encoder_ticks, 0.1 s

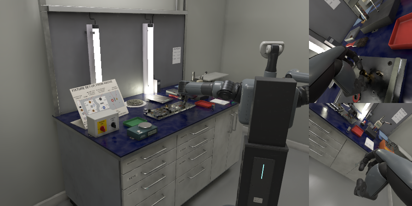R joints 68 82 -59 127 95 -52 4, 520 -122 174, 0 0 -100, 54 84 0, 10, tips 17 28 108, 26 65 109, 6 44 75, -13 40 67. L joints 34 82 -54 84 43 -37 58, 640 571 29, 11 16 -98, -92 -36 -16, 6, tips 17 -30 108, 25 -59 110, 6 -45 64, -14 -43 57. Torso joints 635. Base. Camera -1460 244 733, 91 26 -32, 27 -96 0
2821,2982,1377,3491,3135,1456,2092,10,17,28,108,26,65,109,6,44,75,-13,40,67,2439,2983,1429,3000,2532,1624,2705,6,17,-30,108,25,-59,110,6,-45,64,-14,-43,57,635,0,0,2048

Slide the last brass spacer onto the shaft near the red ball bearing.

2821,2980,1377,3490,3133,1455,2093,10,17,28,108,25,65,109,6,44,75,-13,40,66,2445,2978,1426,2988,2552,1628,2688,0,19,-41,103,24,-50,105,6,-45,64,-14,-43,57,635,0,0,2048
